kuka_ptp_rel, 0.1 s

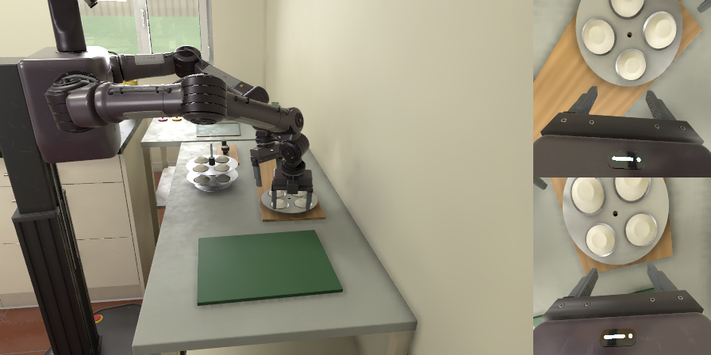R joints 99 29 -122 68 -56 22 63, 616 -201 906, 6 18 -98, 94 -34 0, 90. L joints 96 3 -120 59 -55 21 86, 610 -4 906, 7 -18 -98, -92 -40 0, 89. Torso joints 757. Base. Camera 237 -1154 1474, 27 87 -42, 96 -29 1

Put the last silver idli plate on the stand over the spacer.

R: PTP_REL {A1 0.00, A2 0.07, A3 -0.07, A4 0.11, A5 0.09, A6 -0.02, A7 0.04}
L: PTP_REL {A1 -0.03, A2 -0.08, A3 -0.04, A4 -0.15, A5 0.00, A6 0.08, A7 -0.04}
